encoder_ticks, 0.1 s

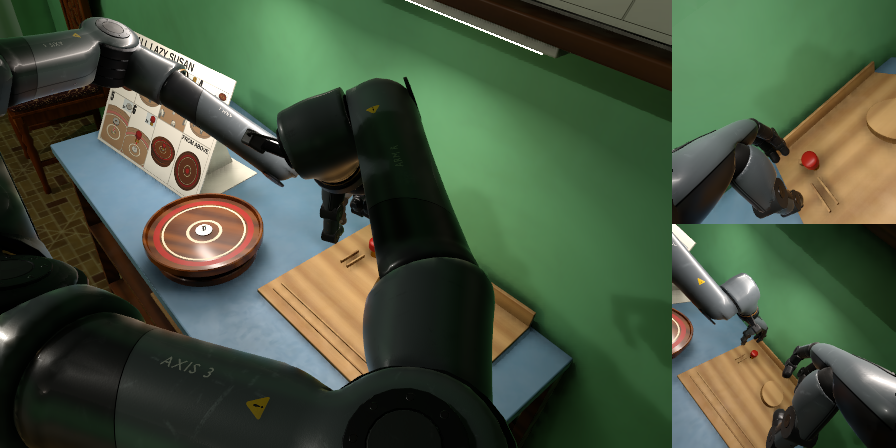R joints 75 84 -62 124 -102 62 -136, 479 -115 315, 0 0 -100, 94 34 0, 27, tips 17 17 108, 27 76 109, 6 44 75, -13 40 67. L joints 69 48 -87 93 42 -50 79, 662 79 116, -2 -7 -100, -100 6 2, 51, tips 17 -13 124, 27 -81 124, 6 -81 124, -13 -40 66. Torso joints 760. Base. Camera 126 -526 776, 47 59 -65, 80 -60 4
2906,3004,1343,3461,891,2755,500,27,17,17,108,27,76,109,6,44,75,-13,40,67,2829,2595,1053,3107,2527,1484,2950,51,17,-13,124,27,-81,124,6,-81,124,-13,-40,66,760,0,0,2048

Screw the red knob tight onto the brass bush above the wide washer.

2906,3004,1343,3459,893,2757,497,27,17,16,108,27,77,109,6,44,74,-13,40,66,2839,2490,1037,2978,2526,1504,2903,51,17,-13,124,27,-81,124,6,-81,124,-13,-41,66,760,0,0,2048
